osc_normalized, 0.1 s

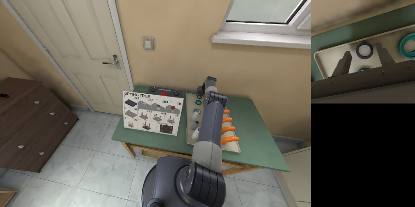R 790 -148 37, 28 0 -96, 1 -100 0, 58. Base. Head 10 51. Camera 18 166 769, 63 11 -77, 17 -99 0

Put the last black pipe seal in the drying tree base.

[-0.004, 0.001, -0.012, 0.000, 0.000, 0.000, -0.06, 0.000, 0.000, 0.000, 0.000, 0.000]
